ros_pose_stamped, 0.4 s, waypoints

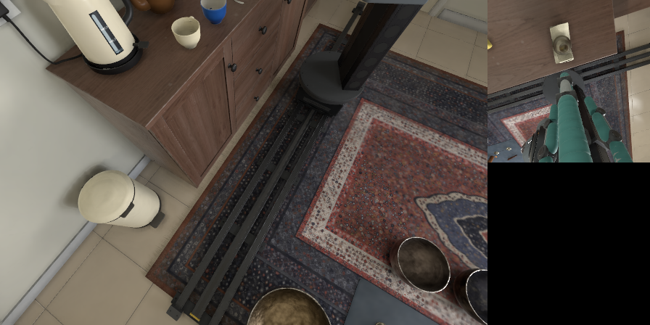R 296 -269 1041, -1 0 -100, -5 -100 0, 58. Base. Camera 548 1077 1297, 1 -37 -93, -100 -5 0
pose: {position: {x: 0.2957, y: -0.2692, z: 1.0407}, orientation: {x: 1.000, y: -0.024, z: -0.003, w: 0.001}}
gripper: {position: 0.0581}
base: {forward: 0.0000, left: 0.0000, turn_left: 0.000}

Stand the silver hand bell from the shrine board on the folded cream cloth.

pose: {position: {x: 0.3048, y: -0.2775, z: 1.0337}, orientation: {x: 0.990, y: -0.144, z: -0.001, w: -0.001}}
gripper: {position: 0.0500}
base: {forward: 0.0001, left: 0.0002, turn_left: 0.000}
